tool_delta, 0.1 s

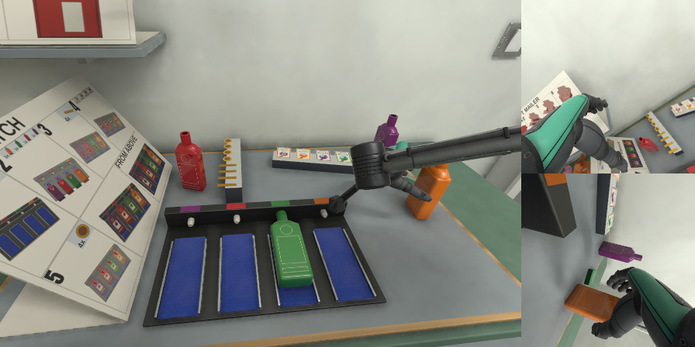R 336 327 412, 87 50 -2, 2 1 100, 76, tips 15 1 124, 21 92 126, 4 92 125, -12 93 122, -27 91 108. L -129 -57 396, -2 98 22, 9 22 -97, 96, tips 15 12 123, 21 -106 124, 4 -106 125, -13 -107 122, -28 -104 102. Base. Head -6 29. Camera 425, 1 60 80, 100 -1 0

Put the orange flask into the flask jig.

R499499516500500500501t501499500i500501500m500501500r500500500l500500500 L500500500 B500500500
